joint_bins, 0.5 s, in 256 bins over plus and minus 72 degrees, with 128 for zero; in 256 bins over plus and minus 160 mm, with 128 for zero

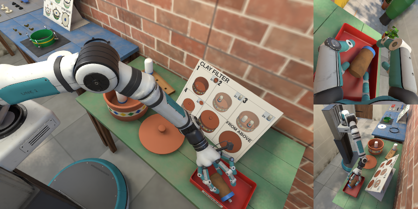R joints 57 71 73 -94 45 -116, 314 -708 76, -34 -77 -54, -81 53 -25, 95, tips 0 -55 146, 52 -17 147, 32 45 146, -33 46 146, -54 -17 147. Torso joints 755. Base. Camera 14 -578 805, 55 29 -78, 47 -89 0

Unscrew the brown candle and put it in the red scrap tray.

128 128 128 128 128 128 150 128 128 128 128 128 128 128 128 128 129 127 128 128 128 128 128 128 128 128
